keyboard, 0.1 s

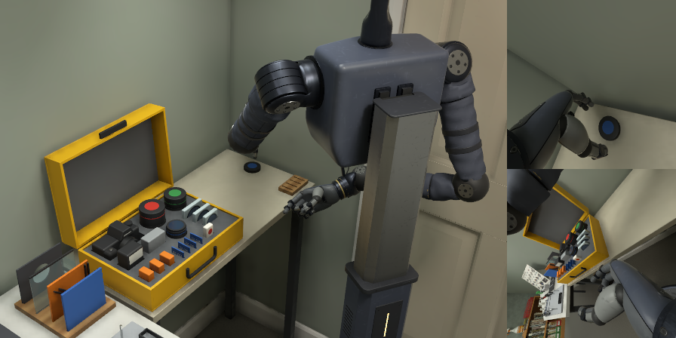R 149 1131 1603, -61 9 -79, -67 47 57, 35, tips 15 12 124, 15 81 125, 7 44 74, -10 41 66, -21 39 59. L 29 1204 2071, 0 100 -2, 17 -2 -98, 79, tips 15 0 125, 24 -93 125, 6 -94 126, -10 -40 66, -22 -39 60. Base. Camera 1290, 1 53 85, 100 -3 0

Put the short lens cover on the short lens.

L> f1 w1 x1
